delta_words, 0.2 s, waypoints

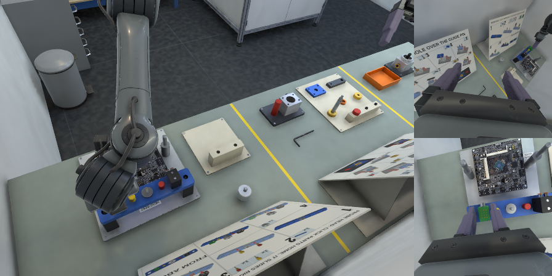R -170 576 282, -20 91 37, 88 -1 48, 34. L 472 324 534, -33 66 -67, -94 -15 32, 94. Base. Camera 1563, 5 79 62, 100 -7 0

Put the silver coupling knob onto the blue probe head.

R up 17 tipaway 0 open 22 L right 0
